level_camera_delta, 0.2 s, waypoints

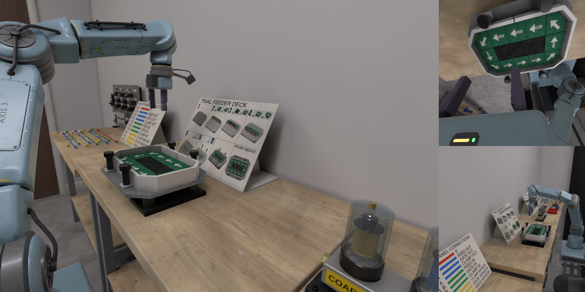R -173 64 710, 0 100 0, 65 1 -76, 72. Base. Camera 315, 1 26 97, 100 -2 0

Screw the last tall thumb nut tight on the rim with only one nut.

R500498498500500500500
